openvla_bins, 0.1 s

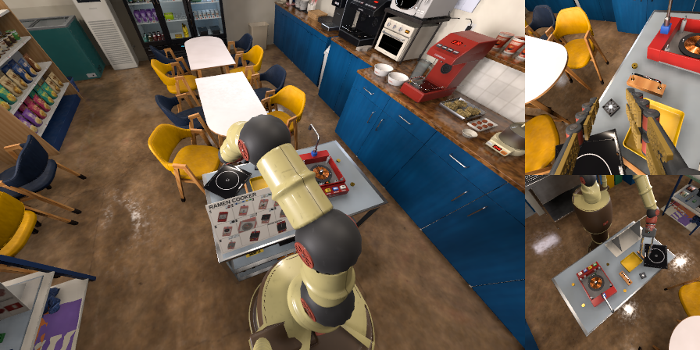R -45 -115 1042, 36 -10 93, 75 62 -22, 44. Base. Head -19 53. Camera 1013, 0 -60 -80

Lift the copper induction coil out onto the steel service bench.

146 123 132 128 123 148 85 128 128 128 128 128
